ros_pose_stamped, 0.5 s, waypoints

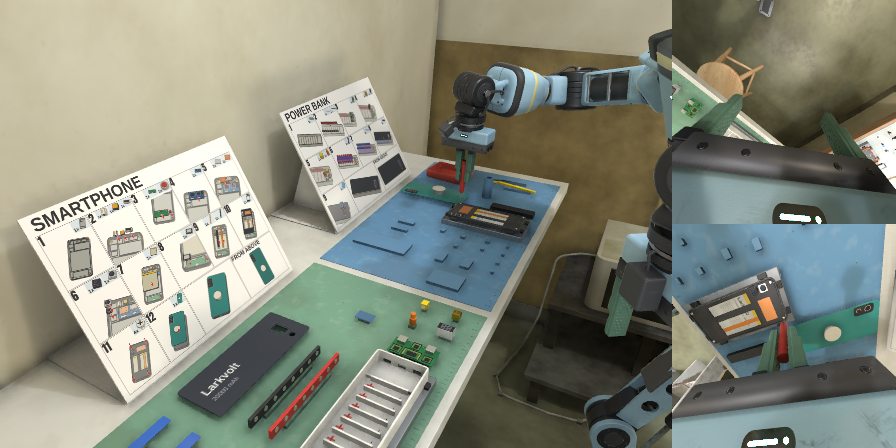R 437 -379 921, 0 -1 -100, 89 -46 0, 11. L 290 389 1041, 0 0 -100, -25 97 0, 110. Base. Camera 529 855 1418, 16 -87 -46, -98 -17 0
right_pose: {position: {x: 0.4365, y: -0.3794, z: 0.9212}, orientation: {x: 0.853, y: 0.521, z: -0.001, w: 0.003}}
right_gripper: {position: 0.0115}
left_pose: {position: {x: 0.2898, y: 0.3894, z: 1.0408}, orientation: {x: 0.128, y: -0.992, z: -0.001, w: 0.002}}
left_gripper: {position: 0.1100}
base: {forward: 0.0000, left: 0.0000, turn_left: 0.000}

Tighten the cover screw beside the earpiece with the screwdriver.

right_pose: {position: {x: 0.4366, y: -0.3793, z: 0.9206}, orientation: {x: 0.475, y: 0.880, z: -0.002, w: 0.000}}
right_gripper: {position: 0.0067}
left_pose: {position: {x: 0.2900, y: 0.3892, z: 1.0408}, orientation: {x: 0.129, y: -0.992, z: -0.001, w: 0.002}}
base: {forward: -0.0001, left: -0.0004, turn_left: 0.000}
